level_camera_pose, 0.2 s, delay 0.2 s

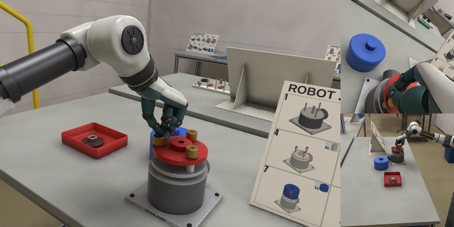R -5 234 528, 1 100 2, 78 -2 63, 0, tips 30 55 116, 22 55 124, 8 58 125, -10 42 57, -21 41 52. Base. Camera 387, 3 33 94, 100 -8 0
R499559382501600502578498563000t500500500i500500500m500500500r500500500l500500500 B500500500

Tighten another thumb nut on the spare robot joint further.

R498558381501600501577499563048t484459508i501521501m497520500r500498508l500499507
